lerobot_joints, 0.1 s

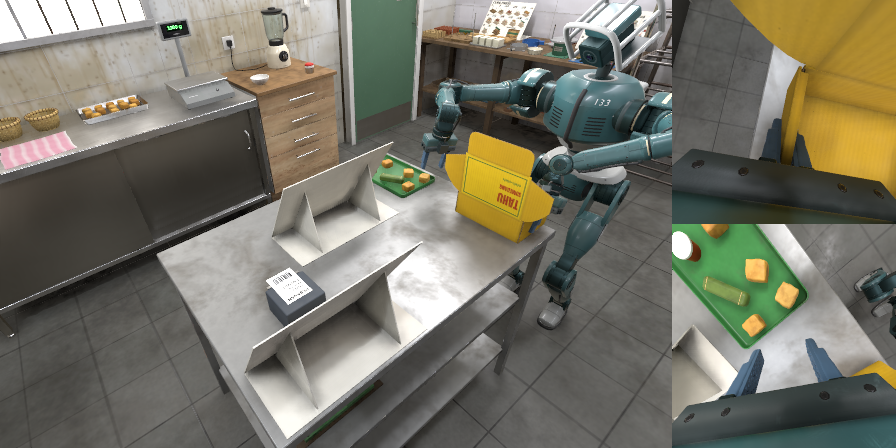R joints 94 40 -86 82 -98 103 -23, 540 -273 941, 3 -19 -98, -89 45 -11, 59. L joints 110 28 -123 104 -104 57 81, 527 115 863, 42 -1 -91, -1 -100 1, 9. Torso joints 317. Base. Camera 1557 526 1634, -46 -65 -60, -79 61 -6
{"right_j1.pos": 93.8, "right_j2.pos": 40.5, "right_j3.pos": -86.1, "right_j4.pos": 81.6, "right_j5.pos": -97.6, "right_j6.pos": 102.7, "right_j7.pos": -22.8, "right_grip.pos": 54, "left_j1.pos": 110.3, "left_j2.pos": 28.3, "left_j3.pos": -123.2, "left_j4.pos": 104.0, "left_j5.pos": -104.1, "left_j6.pos": 56.5, "left_j7.pos": 80.9, "left_grip.pos": 8, "t1.pos": 317.0, "forward.pos": 0.0, "left.pos": 0.0, "turn_left.pos": 0.0}

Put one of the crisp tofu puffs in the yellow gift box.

{"right_j1.pos": 91.5, "right_j2.pos": 34.6, "right_j3.pos": -89.0, "right_j4.pos": 69.7, "right_j5.pos": -99.6, "right_j6.pos": 100.8, "right_j7.pos": -40.9, "right_grip.pos": 54, "left_j1.pos": 110.3, "left_j2.pos": 28.5, "left_j3.pos": -123.2, "left_j4.pos": 104.3, "left_j5.pos": -104.3, "left_j6.pos": 56.3, "left_j7.pos": 81.1, "left_grip.pos": 0, "t1.pos": 317.0, "forward.pos": 0.0, "left.pos": 0.0, "turn_left.pos": 0.0}
